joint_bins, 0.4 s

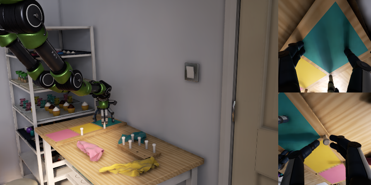R joints -32 37 42 28 -48 134, 607 152 847, 0 0 -100, -42 -91 0, 26, tips 0 -22 146, 12 21 146, -12 21 147. L joints 9 29 50 -143 59 -68, 667 263 814, 0 1 -100, 71 -70 -1, 107, tips 0 62 146, 12 -62 147, -12 -61 147. Torso joints 710. Base. Camera -204 -1303 1383, 59 78 -21, 80 -60 -3

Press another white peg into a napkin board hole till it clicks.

128 128 128 128 128 128 24 128 133 128 128 124 128 128 126 128 128 128 128 128 128 128 218 128 128 128 128 128 128 128 128 128 128 128 128 128
